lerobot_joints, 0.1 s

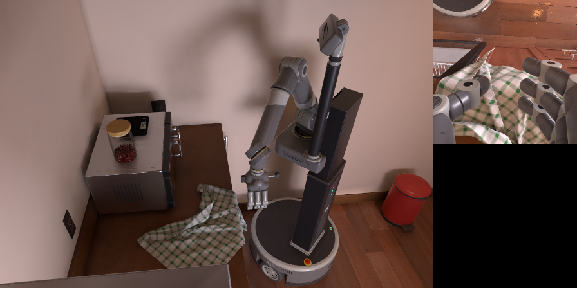R joints -77 26 20 104 -27 61 -50, 26 526 1036, 0 -1 -100, -71 70 0, 40, tips 0 -33 176, 30 30 178, 0 31 178, -30 30 178. Torso joints 806. Camera -479 1373 2166, 50 -58 -64, -77 -64 -1
{"j1.pos": -77.4, "j2.pos": 25.8, "j3.pos": 20.0, "j4.pos": 104.2, "j5.pos": -27.1, "j6.pos": 61.1, "j7.pos": -49.9, "grip.pos": 26, "thumb_x.pos": 0.0, "thumb_y.pos": -32.6, "thumb_z.pos": 176.0, "index_x.pos": 30.3, "index_y.pos": 30.2, "index_z.pos": 178.3, "middle_x.pos": 0.0, "middle_y.pos": 30.7, "middle_z.pos": 178.1, "ring_x.pos": -30.3, "ring_y.pos": 30.4, "ring_z.pos": 177.9, "t1.pos": 806.3}

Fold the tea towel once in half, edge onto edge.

{"j1.pos": -78.7, "j2.pos": 28.7, "j3.pos": 17.8, "j4.pos": 97.1, "j5.pos": -27.8, "j6.pos": 65.4, "j7.pos": -44.3, "grip.pos": 26, "thumb_x.pos": 0.0, "thumb_y.pos": -32.8, "thumb_z.pos": 175.9, "index_x.pos": 30.3, "index_y.pos": 30.1, "index_z.pos": 178.3, "middle_x.pos": 0.0, "middle_y.pos": 30.8, "middle_z.pos": 178.0, "ring_x.pos": -30.3, "ring_y.pos": 30.1, "ring_z.pos": 177.9, "t1.pos": 806.3}
